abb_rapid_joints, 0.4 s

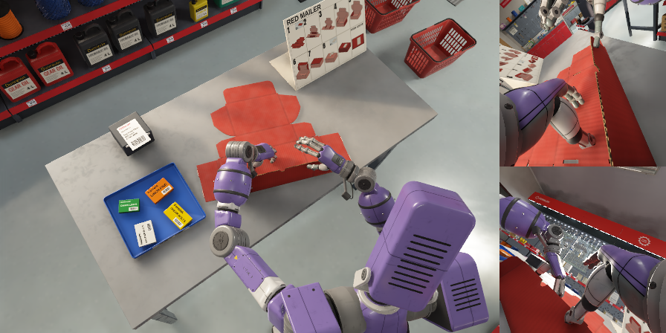R joints 49 14 -15 109 62 -39 -31, 584 -9 121, 57 59 -58, 40 41 82, 96, tips 16 -10 122, 21 106 124, 4 106 125, -13 107 122. L joints 91 27 -48 64 81 -76 -46, 629 123 17, 0 0 -100, -36 93 0, 67, tips 13 -6 124, 21 -88 125, 4 -88 125, -12 -90 122. Torso joints 400. Base. Camera 81 382 1235, 41 -16 -90, -24 -97 6
T_ROB_R: MoveAbsJ [49.4,14.3,-14.7,109.1,61.5,-39.4,-31.1], vmax, fine, tool0;
T_ROB_R: g_MoveTo 96.0;
T_ROB_R: Set_thumb [16.3,-10.3,122.4];
T_ROB_R: Set_index [21.1,105.7,124.2];
T_ROB_R: Set_middle [4.0,106.2,125.3];
T_ROB_R: Set_ring [-12.5,106.7,121.6];
T_ROB_L: MoveAbsJ [91.0,27.4,-47.7,63.8,81.2,-75.8,-46.2], vmax, fine, tool0;
T_ROB_L: g_MoveTo 67.3;
T_ROB_L: Set_thumb [13.4,-6.0,124.3];
T_ROB_L: Set_index [21.1,-88.3,125.3];
T_ROB_L: Set_middle [4.0,-88.3,124.7];
T_ROB_L: Set_ring [-12.4,-89.8,121.6];
Set_torso [400.2];
Set_base [0.0,0.0,0.0];

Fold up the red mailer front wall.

T_ROB_R: MoveAbsJ [49.7,14.3,-15.0,108.0,62.3,-38.7,-32.3], vmax, fine, tool0;
T_ROB_R: Set_thumb [11.7,-7.6,122.2];
T_ROB_R: Set_ring [-12.6,106.7,121.6];
T_ROB_L: MoveAbsJ [90.3,27.1,-48.0,63.1,81.1,-75.5,-46.8], vmax, fine, tool0;
T_ROB_L: g_MoveTo 68.0;
T_ROB_L: Set_thumb [15.2,-5.5,124.5];
T_ROB_L: Set_index [21.0,-88.0,125.7];
T_ROB_L: Set_middle [4.2,-88.5,125.2];
T_ROB_L: Set_ring [-12.5,-89.4,121.6];
Set_base [0.0,0.2,0.0];
